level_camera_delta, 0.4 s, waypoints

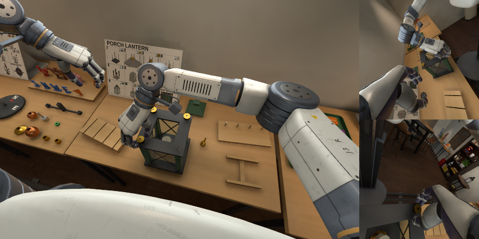R -132 469 248, 0 100 0, -73 0 -69, 31, tips 15 24 124, 24 70 125, 6 70 126, -10 41 66, -22 39 59. L -293 347 386, 0 100 0, -100 0 -1, 44, tips 15 -17 124, 24 -77 125, 6 -76 125, -10 -40 66, -21 -39 59. Base. Head 14 55. Camera 1454, 0 82 57, 100 0 0

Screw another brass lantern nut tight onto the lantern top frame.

R500500500500477499493t500504500i500495500m500494500r500500500l500500499 L500500500500500500499t500500500i500500500m500500500r500500500l500500500 B500500500
